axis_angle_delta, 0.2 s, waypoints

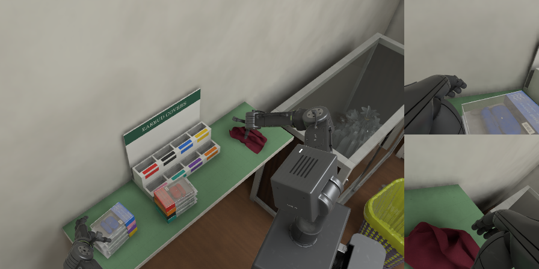R 423 -634 915, 10 0 -99, 5 -100 0, 81, tips 13 -9 103, 18 88 104, 3 89 105, -11 89 102, -23 86 87. L 670 133 994, -12 -65 -75, -98 19 0, 81, tips 13 24 95, 18 -103 96, 3 -103 97, -11 -104 93, -24 -99 77. Base. Camera 93 479 2207, 30 -57 -76, -87 -49 3

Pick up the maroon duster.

right position: 0.0 -0.1 -3.5; rotation: 0.33 0.94 -0.06 0.5; thumb: 0.0 0.0 0.0; middle: 0.0 0.0 0.0; little: 0.0 0.1 0.0
left position: 0.2 -0.8 -2.2; rotation: 0.48 -0.04 -0.88 1.2; thumb: 0.0 0.0 0.0; index: 0.0 0.0 0.0; middle: 0.0 0.0 0.0; ring: 0.0 0.0 0.0; little: 0.0 -0.1 -0.2
